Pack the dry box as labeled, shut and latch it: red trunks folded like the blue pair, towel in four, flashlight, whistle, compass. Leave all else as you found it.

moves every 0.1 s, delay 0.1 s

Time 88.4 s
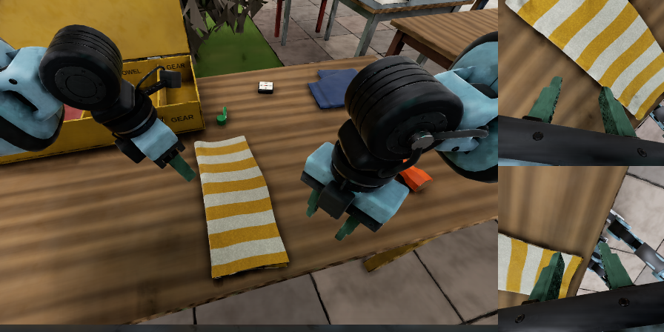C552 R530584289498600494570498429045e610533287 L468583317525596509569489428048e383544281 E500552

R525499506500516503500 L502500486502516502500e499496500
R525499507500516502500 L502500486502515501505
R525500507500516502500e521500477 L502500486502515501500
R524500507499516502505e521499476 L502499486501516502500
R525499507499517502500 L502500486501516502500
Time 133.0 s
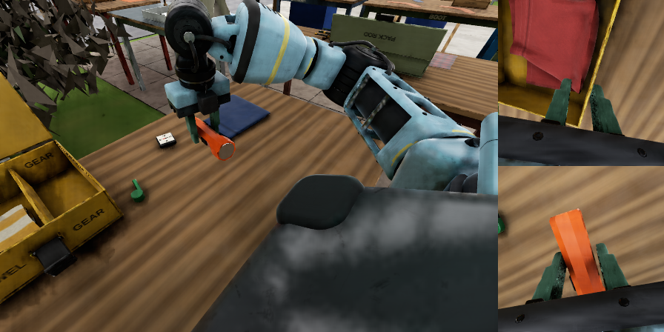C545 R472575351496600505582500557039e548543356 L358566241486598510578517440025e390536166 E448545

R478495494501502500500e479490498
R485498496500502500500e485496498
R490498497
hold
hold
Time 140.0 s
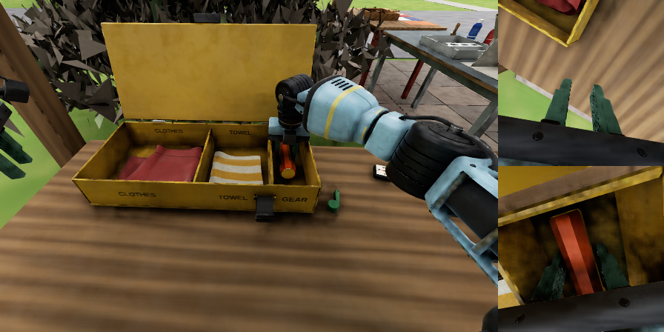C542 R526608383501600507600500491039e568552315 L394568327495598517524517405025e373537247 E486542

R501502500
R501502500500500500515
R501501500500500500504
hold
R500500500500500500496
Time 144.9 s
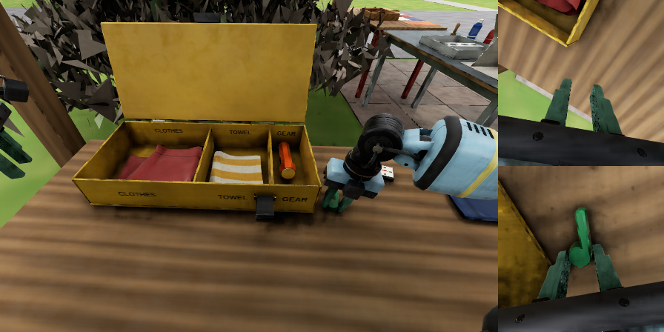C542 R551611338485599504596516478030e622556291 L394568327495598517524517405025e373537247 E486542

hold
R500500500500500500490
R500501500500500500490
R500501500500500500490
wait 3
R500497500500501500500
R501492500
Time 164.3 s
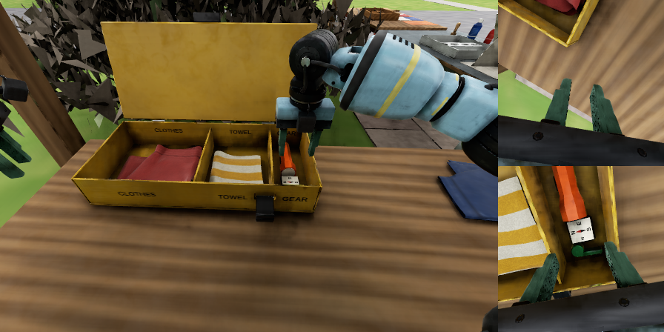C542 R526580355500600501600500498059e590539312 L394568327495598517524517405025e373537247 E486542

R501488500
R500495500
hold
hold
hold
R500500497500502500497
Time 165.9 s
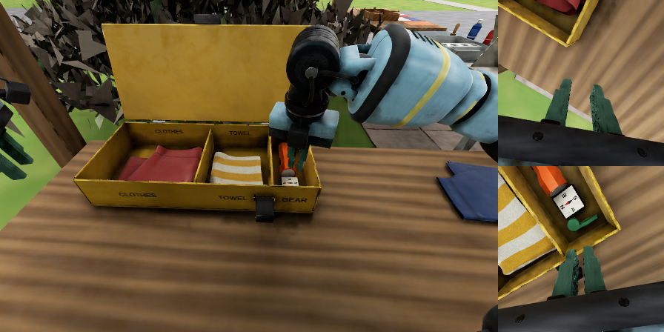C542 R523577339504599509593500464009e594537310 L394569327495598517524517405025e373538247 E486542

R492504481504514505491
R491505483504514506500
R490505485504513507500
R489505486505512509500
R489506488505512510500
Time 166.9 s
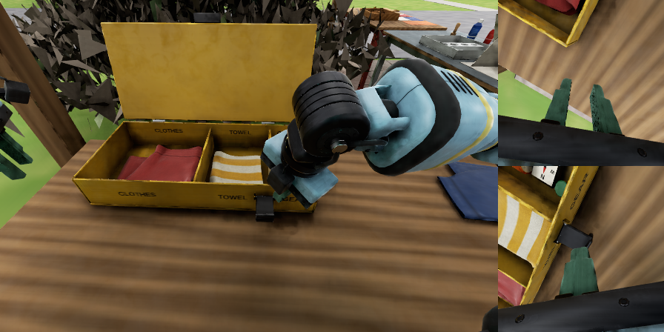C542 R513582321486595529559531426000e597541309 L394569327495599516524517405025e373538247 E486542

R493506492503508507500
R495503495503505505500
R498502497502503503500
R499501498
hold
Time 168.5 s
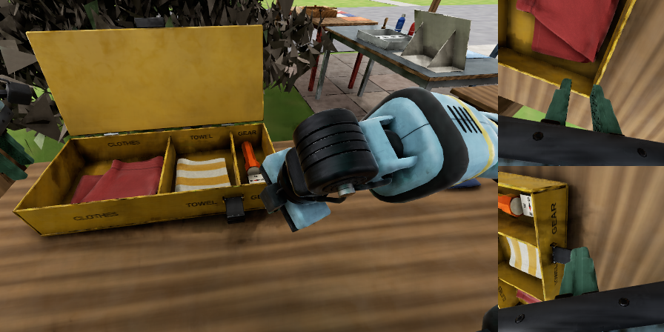C542 R509584317479590537545543421000e597544309 L394569327495598517524517405025e373538247 E486542

B504521430
B503519436
B502517445
B502514456
B502509469
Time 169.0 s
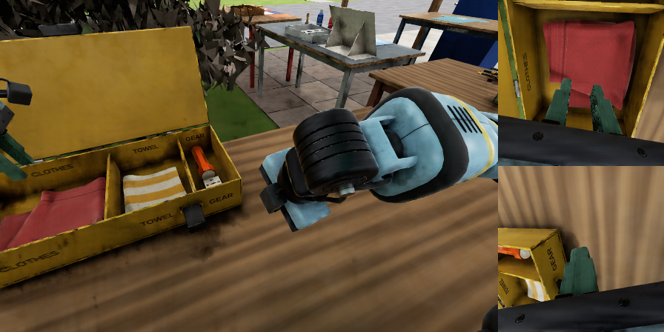C542 R509584317479591537545543421000e598544307 L394570327496599517524517405025e373538249 E486542

B501505483
hold
hold
hold
hold
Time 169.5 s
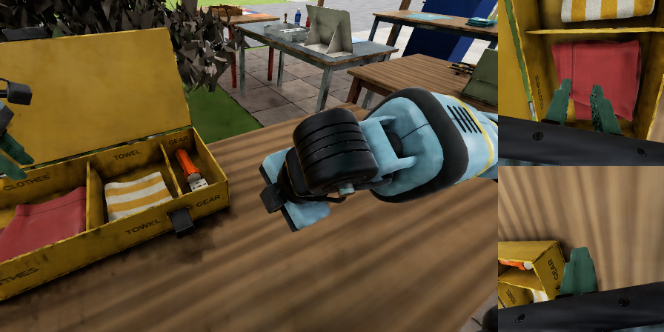C542 R509584317479591537545543421000e597544309 L394569327495598517524517405025e373538247 E486542

hold
R500498500 L500497500
R500491500e498503499 L500490500e503503503
R500482500501500500500e497502498 L500482500501500500500e505501504
R500476500e497494497 L500476500e506494504
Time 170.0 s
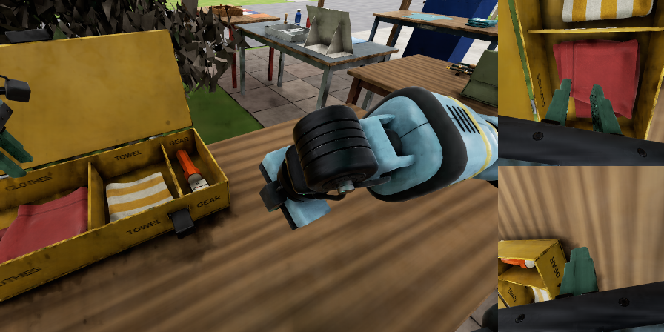C542 R509584318480590537545543421000e596547310 L394568328496598517524518405025e374541248 E486542

R500472500e497489497 L500472500e507489505
R500473500e498486497 L500472500e507487504
R500478500e499486496 L500477499e506487502
R500480500e499485495 L501479499500500501500e506485501
R500479500e500483494 L500479500e506483500
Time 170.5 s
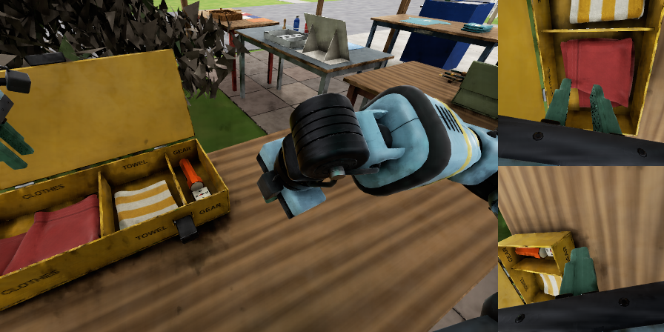C542 R508582322479590538545543422000e594553312 L393567331495598518525518405025e376547254 E486542

R500480500e500483493 L500480500500500500500e507484500
R500482500e500484492 L500483500e508485500
R500489500e501487490 L500491501e509488499
R500498500499500500500e501497493 L500501501499500500500e508497500
R500503500 Le504503501
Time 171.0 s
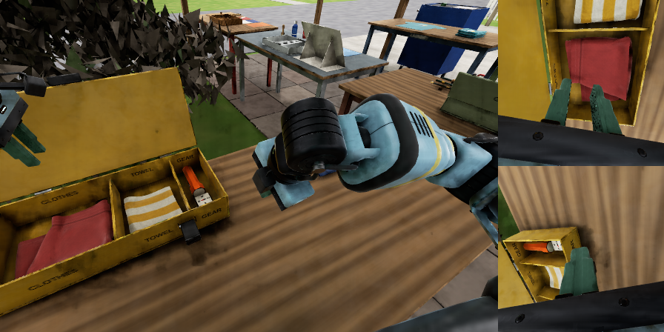C542 R506587329480590538545543422000e592559315 L391572339495598518524519405025e378553261 E486542

L500504500499500500500
R499497500
hold
hold
E514494
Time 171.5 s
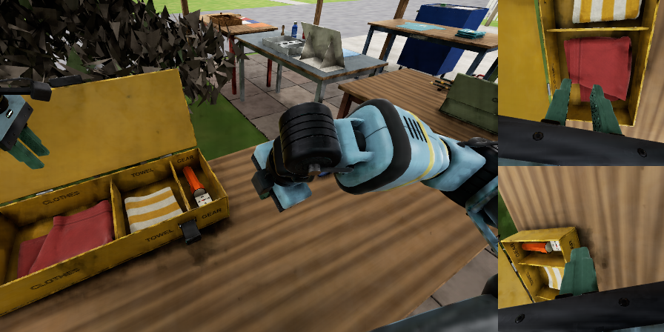C542 R506588329480591537545542421000e592559315 L391574339495598517524518405025e379554261 E486542

E542482
E575467
E601455
E610451
E600456
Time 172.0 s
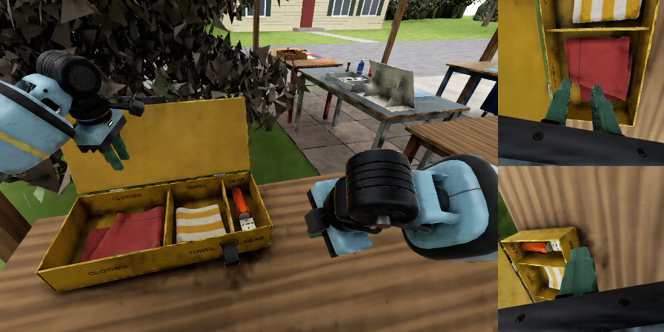C534 R537591321492591542518542411000e614562280 L430576366501598518493518402025e395557296 E504534

E571469
hold
hold
hold
hold
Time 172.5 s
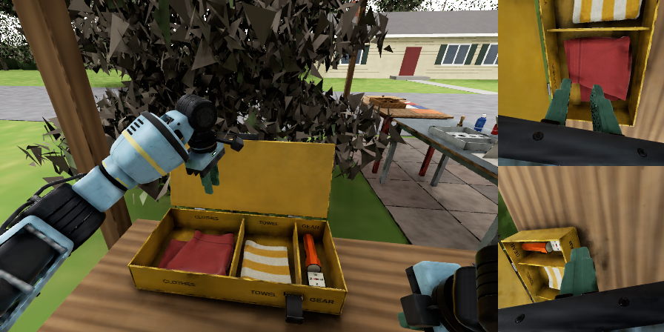C526 R563594304505591542490542410000e624565242 L475579380506598517464518408025e420560324 E522526

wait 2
L500499500500500500503
L502498503501499499500
L504495506504499499506e500494501
L507491510507498499500e499488501
L510486514509497498509e500485501
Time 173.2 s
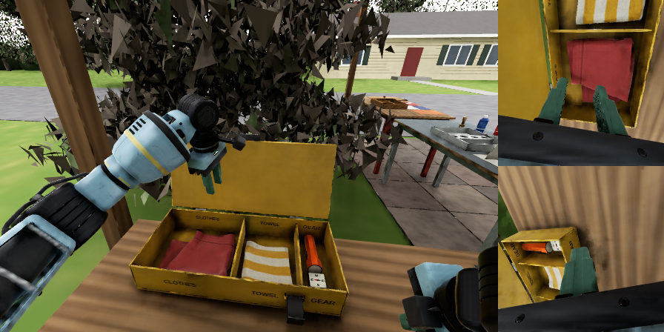C526 R563594304506591542489542410000e624565241 L477578381507598519465520409034e421559324 E522526

L514482520512496496500e505487502
L517479524514495496509
L518477525516494496500
L518476525516494495510
L518476525516494495500
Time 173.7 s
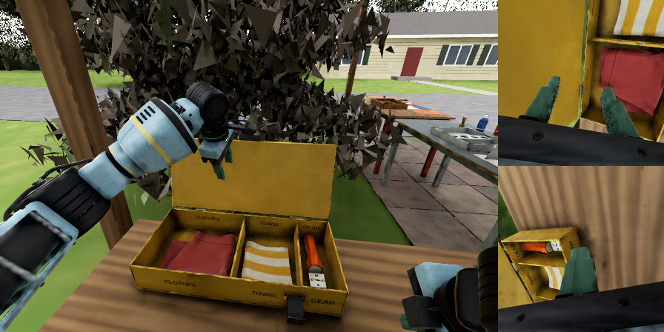C526 R563594304506591542489543410000e624565242 L483570391509592538472539412053e424553325 E522526

L518476525516494496509
L518476525516495496500
L517476524515495496506
L514479521514495496500
L511484516511496497500
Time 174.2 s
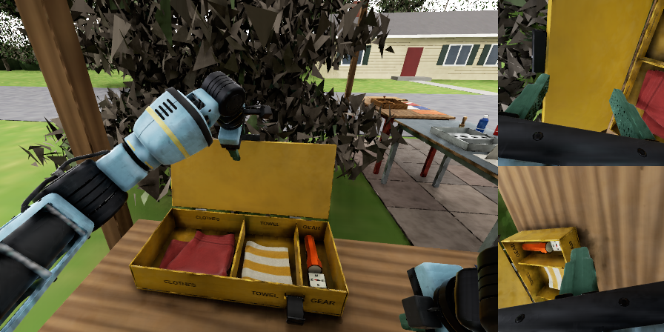C526 R563594304506591542489542410000e624565242 L494555406510574566487567427078e433549326 E522526

L508488511508497498500
L505492507505498499500
L503496504503499499500
L501499501501500500505
hold
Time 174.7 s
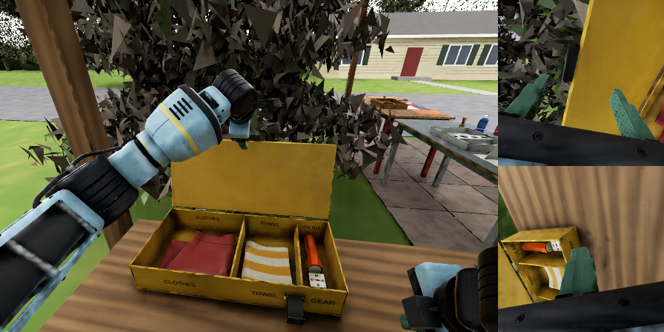C526 R563594304506591542489543410000e624565242 L498549412509564576493577436078e437547326 E522526

L500500500500500500497
L500500500
hold
hold
hold
L499502502
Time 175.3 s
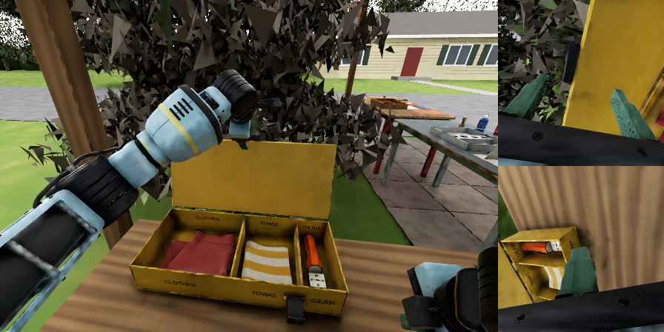C526 R563594304506591542489543410000e624565241 L498550412509564576493577436080e437548326 E522526

L499504504
L500506508
L501508510
L500512513499500500500
L499514516
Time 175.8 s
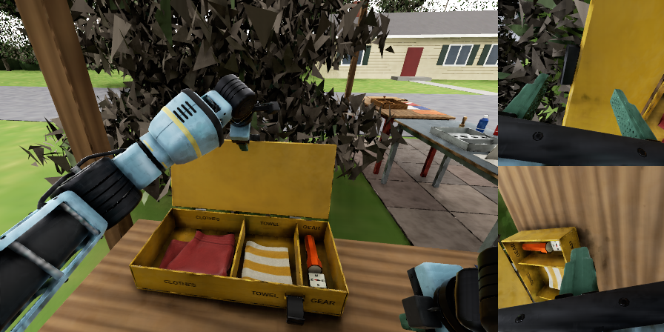C526 R563594304506591542489543410000e624565242 L498553415509564576493577436080e438548326 E522526

L500515517499500500500
L500515517
L500515516499500500500
L499514516
L500512514499500500500
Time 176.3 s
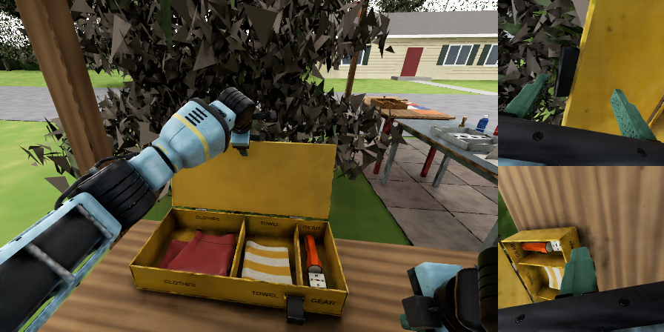C526 R563594304506591542489543410000e624565242 L497561424509566575493575434080e445549326 E522526

L499510511
L500506508
L500504505
L500502502
hold
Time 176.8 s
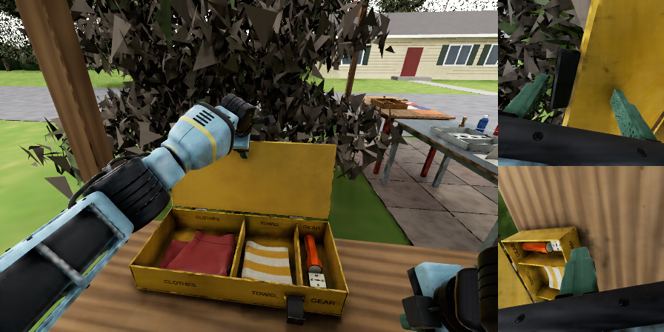C526 R563594304506591542490543410000e624565242 L497565429509567574493575434080e451548325 E522526

hold
hold
L500501500500500501500
L501503499500500501492
L501501495
L499499492
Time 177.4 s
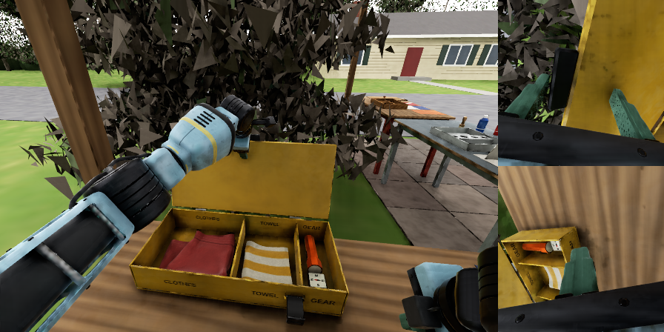C526 R563594304506591542489543410000e624565242 L497566429509567574492575434072e451548325 E522526

L499497491
L499495490499500500490
L498494487
L498498485
L498497485e482502501
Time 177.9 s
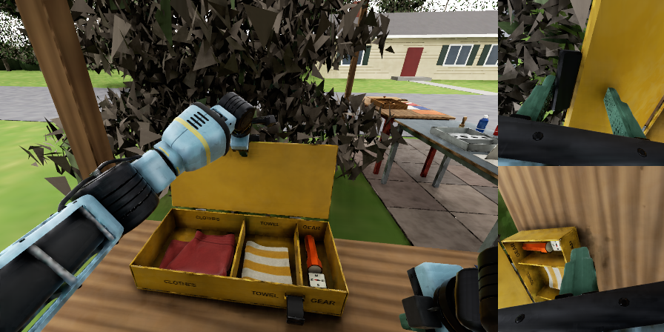C526 R563594304505591542489543410000e624565242 L497563424509567574492575434062e444550326 E522526

L498495485500501500490
L498495483
L498500482
L498499483
L498498483499500500490
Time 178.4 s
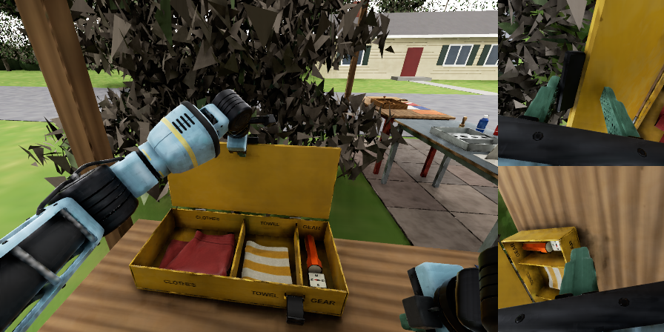C526 R563594304505591542489543410000e624565242 L495561415509566574492575434053e435552326 E522526

L497498482
L497501481
L497500482
L498500482500500500492
L498501479
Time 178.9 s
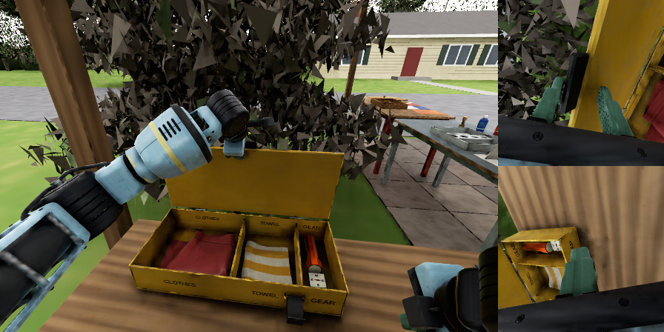C526 R563594304505591542489542410000e624565241 L494560405509567574492574434043e428554326 E522526

L497504476
L496505474
L496506473
L497507474
L497508474499500500493
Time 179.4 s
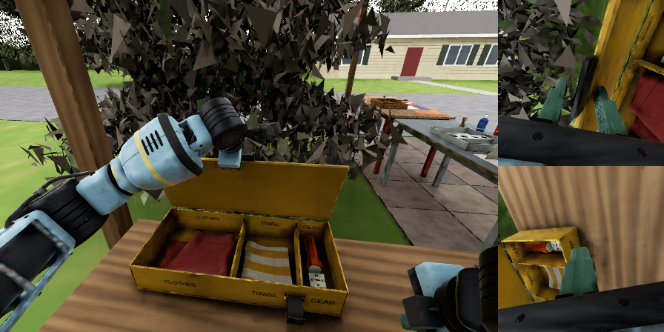C526 R563594304505591542489543410000e624565241 L492562391509567574492575434035e421558324 E522526

L497510474
L497510475499500500500
L497511478e492503497
L498510483499500501500e493501498
L499508488
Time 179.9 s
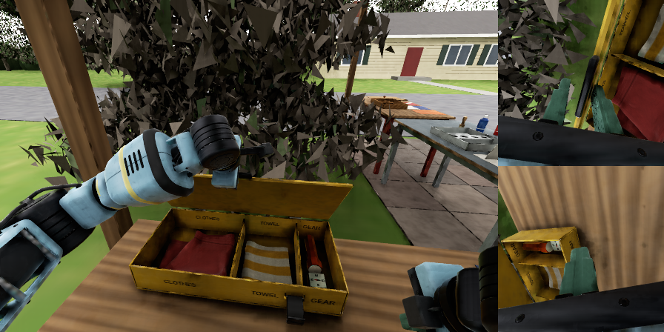C526 R563594304505591542490543410000e624565241 L491568378509568573492574433028e415561322 E522526

L500505492499500500500
L500502496
hold
hold
hold
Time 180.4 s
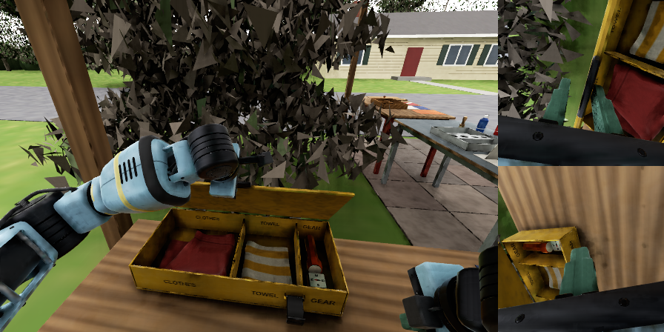C526 R563594304506590542489543410000e624565241 L490570374509569572491573432028e414562322 E522526

L499502496
L499505492
L498509487
L497512483499500500500
L497515481
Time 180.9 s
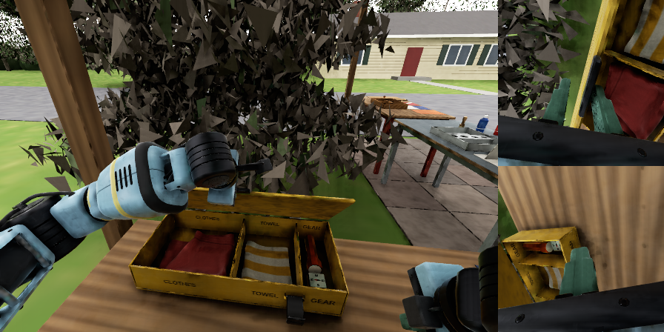C526 R563594304506591542490543410000e624565241 L490573369509569572491573432028e413563321 E522526

L497517480499500500500
L497520480
L497521480498500501500
L497522481
L497522482
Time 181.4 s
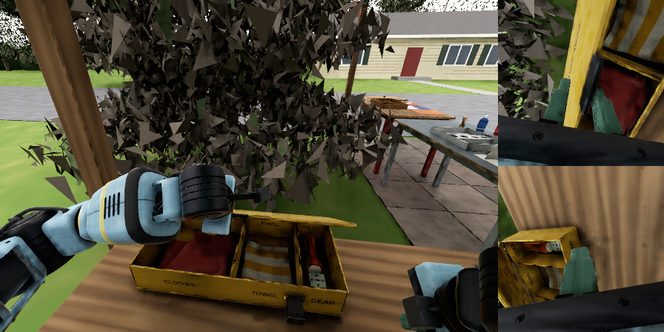C526 R563594304506591542489542410000e624565241 L488583359508570570491571430028e409568319 E522526

L498524484499500500500
L498524485498500500500
L498525486
L498525487498500500500
L499525489
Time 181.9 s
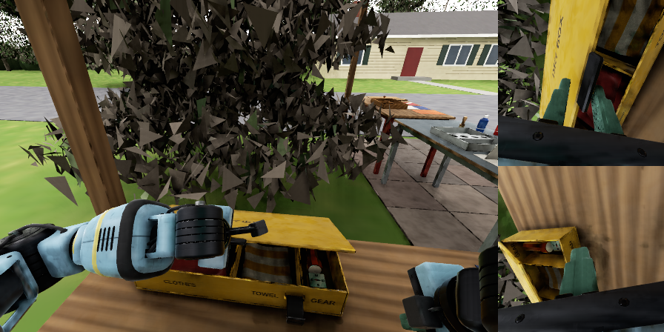C526 R563594304506591542489542410000e624565241 L487597350508572569491569429028e406575316 E522526

L499524492
L499523493499500501500e497507496
L499522495499500501507e498506497
L499520496499500500500e498507496
L500519497e498507496
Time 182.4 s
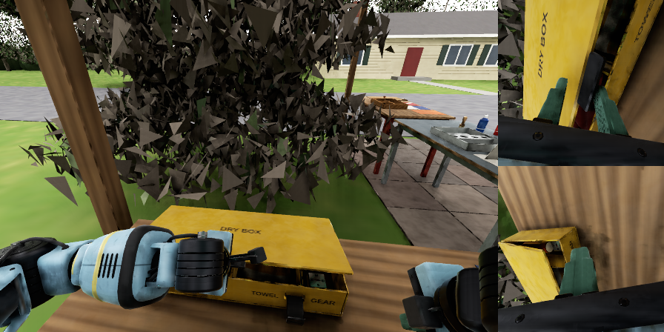C526 R563594304506591542489542410000e624565241 L487610346508574567490568427036e405580314 E522526

L500515499
L500515499499500500500
L500513500
L500511500
L500509501
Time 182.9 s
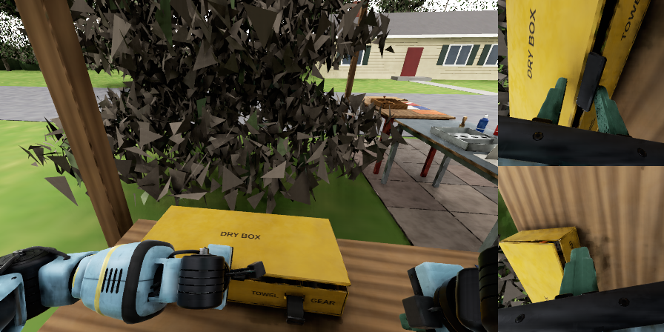C526 R563594304506591542490543410000e624565242 L486618345508574566491567426036e404583312 E522526

L500508501
L500506502
L500506502
L500505502
L500504502
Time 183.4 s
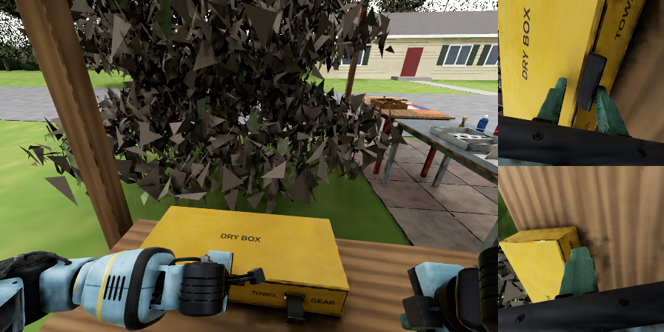C526 R563594304506590542489543410000e624565242 L486622345508575566491567426036e404585311 E522526

L500503502
L500504501500500500508
L500505499
L500506497
L500504498
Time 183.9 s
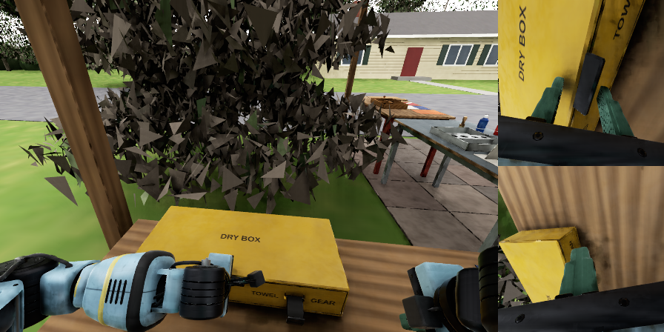C526 R563594304506591542489542410000e624565241 L486624345508574566491567426044e403586310 E522526

hold
hold
R497504501501500500500
R493508502502500500500 L500501500
R488513503504500500500
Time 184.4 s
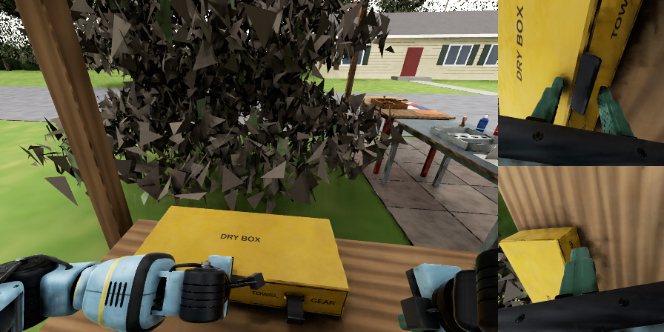C526 R563594304506590543489543410000e624566242 L486625345508574567491567426044e403586310 E522526

R483517504506500499500
R477523506507500499500 L500502499
R472528507509500499500
R470531508510500499500
R470530508510500499500 L500503500
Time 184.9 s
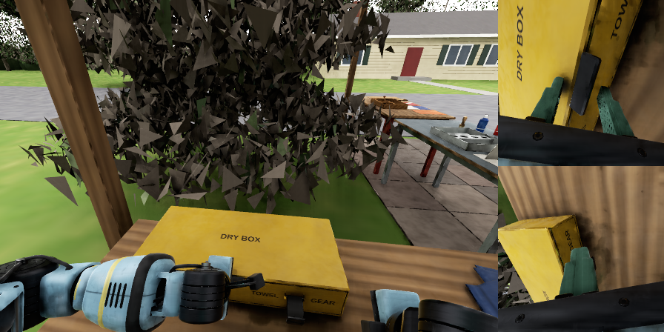C526 R551607307507584554490555417000e618574246 L486625345508574567491567427044e403586310 E522526

R470529507509500499500
R470529507509500499500 L500504500
R471530508510500499500
R472530508510500499500e478510514
R475528509509500499500e480478529 L500505499
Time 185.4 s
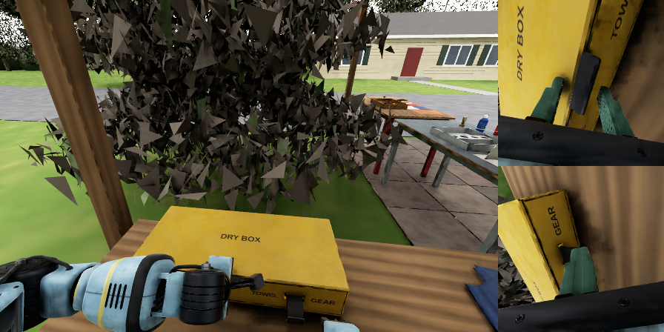C526 R534623311509573568491569428000e605587252 L486625345508573567491568427044e403587310 E522526

R479526510508500499500e477453541
R485526511506500499500e470449540
R492525512505500499500e468459531
R498520513504500500500e472470522 L500506500
R500515510502500500500e479481514
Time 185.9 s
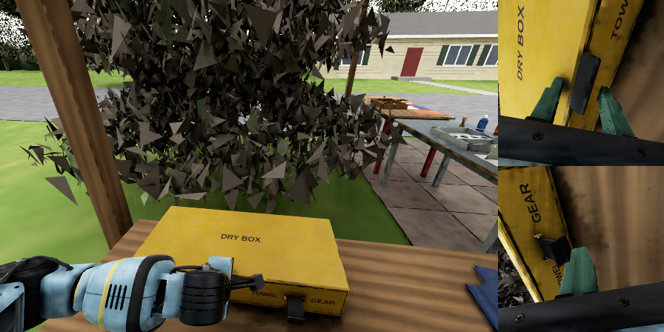C526 R526637317510562578493578438000e591569270 L487625345508573568491568427045e404587310 E522526

R500509506501500500500e487489508 L500506500498500501500
hold
hold
hold
hold
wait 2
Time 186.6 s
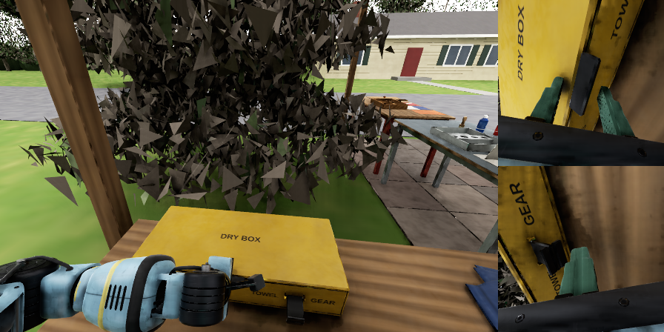C526 R526640319510561579492579439000e584563274 L486625345508573568491568428045e404587310 E522526

R500500502
hold
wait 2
R500501502
R500502504
R501503507
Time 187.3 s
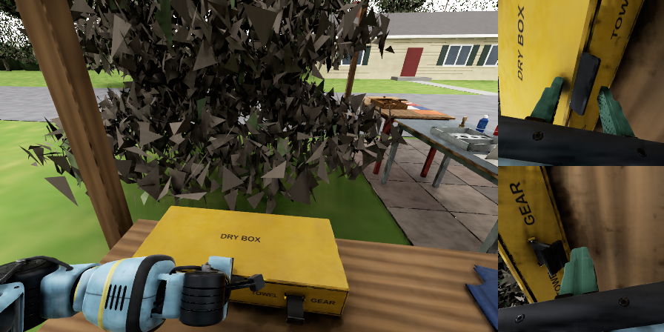C526 R526640320510561579493579439000e584563274 L486625345508573568491568428045e404587310 E522526

R501504510
R501505512
R501506514
R502505513
R502504511
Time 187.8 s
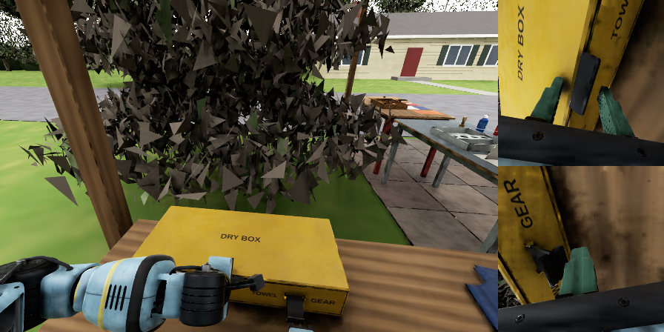C526 R526643325510561579492579439000e583565274 L486625345508573568491568428045e404587310 E522526

R501503507
R501502505
R500500503
R501497501
R500495499
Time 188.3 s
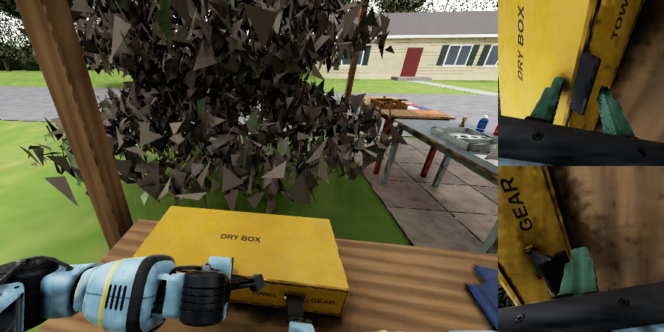C526 R527644328510561579493579439000e583565274 L486625345508573568491568428045e404587310 E522526

R500493499
R500492498
R500491497
R500491497
R500490498e500490501
